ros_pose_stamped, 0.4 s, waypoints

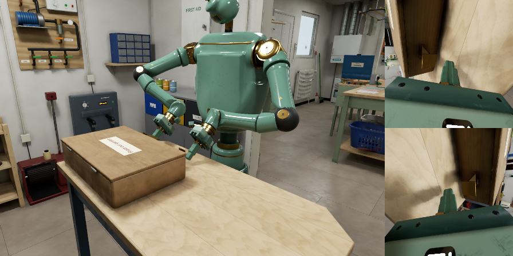R 419 -130 30, 76 0 -64, 64 0 76, 0. L 419 128 30, 76 0 -65, -65 0 -76, 0. Base. Camera 1044 805 438, -66 -69 -30, -73 69 1
right_pose: {position: {x: 0.4192, y: -0.1303, z: 0.0299}, orientation: {x: 0.642, y: 0.640, z: 0.297, w: 0.299}}
right_gripper: {position: 0.0000}
left_pose: {position: {x: 0.4189, y: 0.1282, z: 0.0300}, orientation: {x: -0.643, y: 0.640, z: -0.297, w: 0.299}}
left_gripper: {position: 0.0000}
base: {forward: 0.0000, left: 0.0000, turn_left: 0.000}

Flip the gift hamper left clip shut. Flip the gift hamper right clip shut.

right_pose: {position: {x: 0.4225, y: -0.1294, z: 0.0293}, orientation: {x: 0.642, y: 0.641, z: 0.298, w: 0.298}}
left_pose: {position: {x: 0.4217, y: 0.1284, z: 0.0303}, orientation: {x: -0.640, y: 0.642, z: -0.298, w: 0.298}}
base: {forward: -0.0001, left: 0.0000, turn_left: 0.000}
